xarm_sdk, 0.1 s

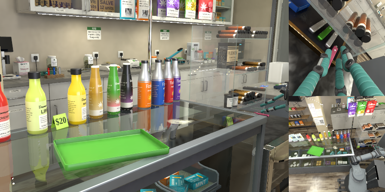R -269 -595 63, 22 -86 -46, 11 -45 89, 27. Base. Camera 1094 449 442, -49 -85 -19, -87 50 1
arm.set_servo_cartesian([-268.9, -594.9, 63.2, 117.7, -0.4, 14.2])
arm.set_gripper_position(181)
base.move(0.0, 0.0, 0.0)

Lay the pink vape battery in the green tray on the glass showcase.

arm.set_servo_cartesian([-270.4, -591.4, 66.0, 124.0, -0.4, 15.6])
arm.set_gripper_position(220)
base.move(0.2, 0.0, 0.0)
